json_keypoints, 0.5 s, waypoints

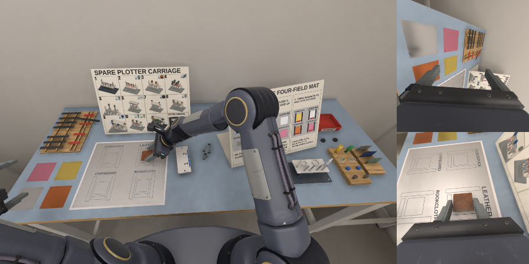R 474 189 25, 0 71 -71, 100 0 0, 50. L 326 574 130, 82 0 -57, 57 0 82, 110. Base. Head -3 50. Camera 49 -2 664, 64 -4 -77, -5 -100 0
{"right": {"points": [473.8, 104.1, 109.8, 438.9, 188.8, 24.9, 508.6, 188.8, 24.9]}, "left": {"points": [227.2, 573.6, 198.4, 362.8, 574.0, 182.9, 288.3, 574.1, 76.3]}, "base": [0.0, 0.0, 0.000], "head": [-0.054, 0.871]}

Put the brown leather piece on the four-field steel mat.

{"right": {"points": [474.1, 102.8, 102.4, 431.0, 188.2, 18.5, 515.7, 188.3, 17.8]}, "left": {"points": [227.3, 573.6, 198.2, 362.8, 574.0, 182.8, 288.4, 574.3, 76.2]}, "base": [0.1, 0.0, 0.000]}
